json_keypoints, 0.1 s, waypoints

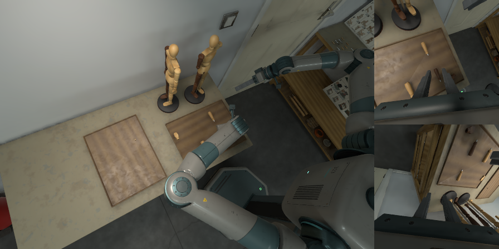R 598 -320 134, 39 38 -84, 13 88 46, 37. L 503 -70 117, 10 -33 -94, -57 -79 22, 36. Base. Camera 530 405 1028, 14 -35 -93, -73 -66 14
{"right": {"points": [551.6, -365.5, 234.3, 594.5, -344.8, 120.5, 601.7, -294.5, 146.7]}, "left": {"points": [491.9, -30.5, 229.5, 487.4, -92.3, 123.0, 519.3, -48.0, 110.7]}, "base": [0.0, 0.0, 0.000]}

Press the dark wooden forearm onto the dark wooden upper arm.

{"right": {"points": [550.5, -365.6, 233.9, 593.8, -344.5, 120.3, 600.6, -294.2, 146.6]}, "left": {"points": [482.4, -78.3, 190.7, 479.5, -107.2, 70.9, 497.9, -54.4, 70.8]}, "base": [0.0, 0.2, 0.000]}
